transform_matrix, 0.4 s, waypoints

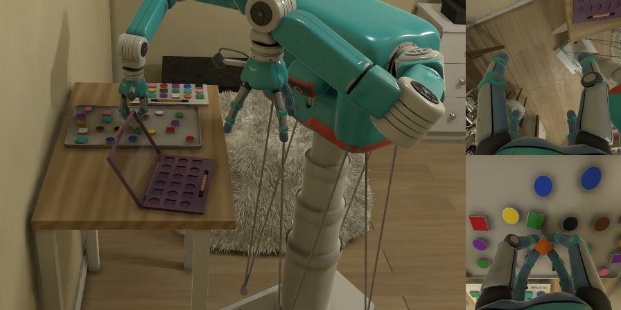R 389 -420 40, 0 0 -100, 30 -96 0, 23, tips 0 -18 123, 18 0 123, 0 19 123, -18 0 123. L 432 242 359, 0 0 -100, 0 -100 0, 126, tips 0 73 123, 73 0 123, 0 -73 123, -73 0 123. Base. Camera 1069 1075 911, -49 -70 -52, -84 54 6
right matrix: 0.955 0.296 0.000 0.389 0.296 -0.955 -0.001 -0.420 0.000 0.001 -1.000 0.040; gripper: 0.023; thumb: 0.000 -0.018 0.123; index: 0.018 0.000 0.123; middle: 0.000 0.019 0.123; ring: -0.018 0.000 0.123
left matrix: 1.000 0.000 -0.002 0.432 0.000 -1.000 0.000 0.242 -0.002 0.000 -1.000 0.359; gripper: 0.126; thumb: 0.000 0.073 0.123; index: 0.073 0.000 0.123; middle: 0.000 -0.073 0.123; ring: -0.073 0.000 0.123
base: 0.000 0.000 0.000

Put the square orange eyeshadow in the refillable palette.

right matrix: 0.870 0.492 -0.002 0.361 0.492 -0.870 0.000 -0.276 -0.002 -0.001 -1.000 0.041; gripper: 0.008; thumb: 0.000 -0.016 0.121; index: 0.015 0.000 0.122; middle: 0.000 0.015 0.121; ring: -0.014 0.000 0.122
left matrix: 1.000 0.000 -0.001 0.432 0.000 -1.000 0.000 0.243 -0.001 0.000 -1.000 0.359
base: 0.000 0.000 -0.001
